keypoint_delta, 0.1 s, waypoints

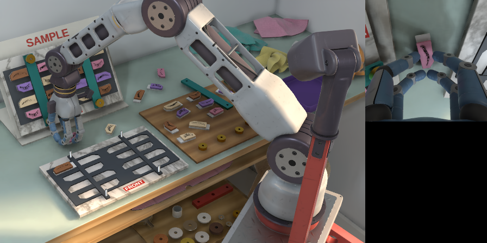R -281 1025 1307, -5 100 -5, 69 0 -72, 20, tips 18 -17 146, 18 19 146, -18 8 143, -18 -8 143. Base. Camera 1051, 3 59 81, 100 -5 0

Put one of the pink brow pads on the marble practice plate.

R507476493517499503475499511t500507497i500489496m500500500r500500500 B500500500
